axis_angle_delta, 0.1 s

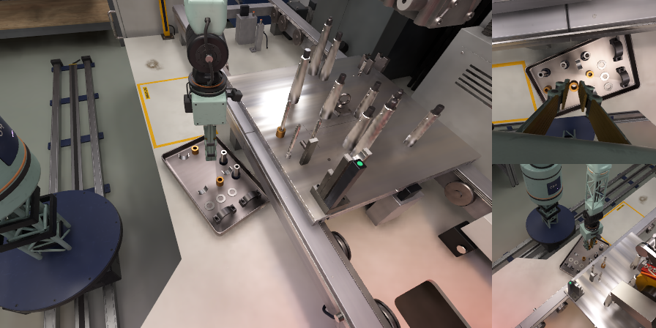R 628 -115 117, 1 0 -100, -26 -97 0, 25. Base. Camera 473 -614 727, 31 53 -79, 91 -39 9

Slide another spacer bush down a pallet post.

position: 0.3 -0.4 4.4; rotation: 0.04 1.00 -0.01 0.6; gripper: 1.9
